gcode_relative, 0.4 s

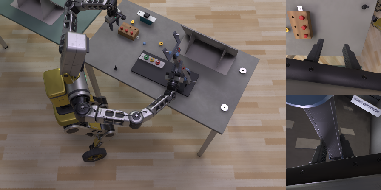R 682 -57 300, 50 78 37, -59 62 -51, 31. L 381 360 273, 0 0 -100, -87 -50 0, 47. Base. Camera 201 -931 1826, 12 43 -90, 96 -29 -1

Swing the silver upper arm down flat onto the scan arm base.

T1 G91 G1 X-17.8 Y18.0 Z-22.1 A-11.6 B-11.1 C1.4 S25.0
